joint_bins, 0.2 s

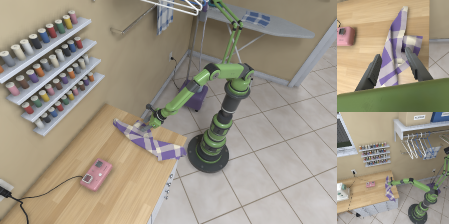R joints -12 63 68 -67 29 -95, 659 52 869, 60 -25 -76, -48 -87 -9, 60. Camera 816 718 1866, -26 -56 -78, -94 35 6

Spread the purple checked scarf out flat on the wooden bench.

137 143 96 152 133 76 148
